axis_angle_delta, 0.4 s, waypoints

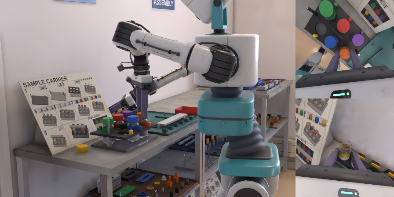R 637 -271 55, 84 22 -49, 26 -97 -1, 51. L 388 -86 107, 0 0 -100, 59 -81 0, 42. Base. Camera -61 1422 446, 27 -95 -17, -96 -27 -2

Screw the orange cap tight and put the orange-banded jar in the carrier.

right position: 0.0 0.0 0.0; rotation: 0.05 -0.01 1.00 0.5; gripper: 0.6
left position: 0.0 0.0 0.0; rotation: -0.13 -0.12 -0.98 0.5; gripper: 5.3
base: 0.0 0.0 0.0
